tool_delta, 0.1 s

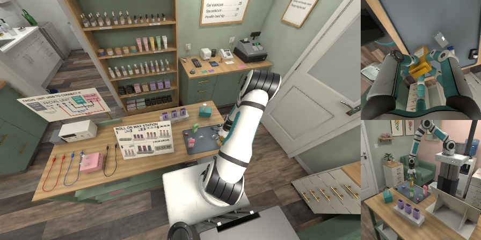R 338 890 485, 0 100 0, 90 0 43, 27, tips 0 -22 143, 27 -8 147, 12 18 143, -12 17 144, -30 -9 146. Base. Head -14 53. Camera 1003, 0 80 60, 100 0 0

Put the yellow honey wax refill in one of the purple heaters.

R500500492500500500483t500504498i482505491m495493496r505493496l518505492 B500500500
